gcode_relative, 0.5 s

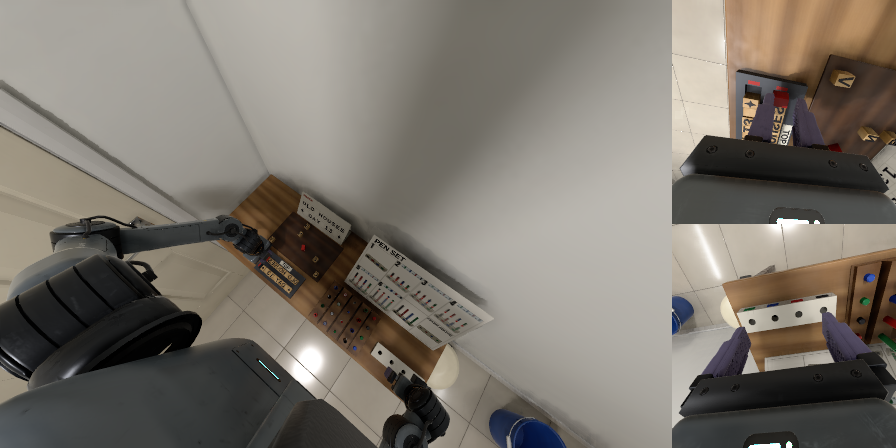R 159 -259 138, 0 0 -100, 0 100 0, 94. L 199 396 56, 0 0 -100, 100 2 0, 27. Base. Head 37 69. Camera 204 34 970, 29 22 -93, 60 -80 0

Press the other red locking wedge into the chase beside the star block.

T2 G91 G1 X94.0 Y-70.6 Z9.6 A-0.1 B0.2 C25.3 S33.9
